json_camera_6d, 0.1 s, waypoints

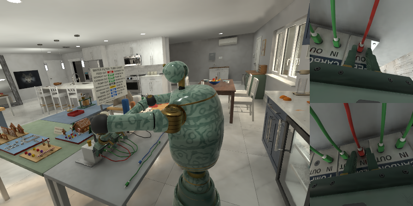R -319 308 1141, -38 80 46, -44 28 -85, 24. L -386 350 1005, -39 81 44, -40 28 -87, 24. Base. Camera 654, -8 -96 -27
{"right": {"position": [-0.319, 0.308, 1.141], "rotation": [0.816, 0.522, -0.247, -0.439, 0.283, -0.853], "gripper": 0.024}, "left": {"position": [-0.386, 0.350, 1.005], "rotation": [0.828, 0.515, -0.220, -0.403, 0.276, -0.872], "gripper": 0.024}, "base": [0.000, 0.000, 0.000]}

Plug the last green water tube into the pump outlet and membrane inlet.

{"right": {"position": [-0.286, 0.276, 1.138], "rotation": [0.760, 0.553, -0.343, -0.554, 0.273, -0.786], "gripper": 0.024}, "left": {"position": [-0.366, 0.327, 0.975], "rotation": [0.868, 0.482, -0.120, -0.282, 0.280, -0.918], "gripper": 0.024}, "base": [0.000, 0.000, 0.000]}
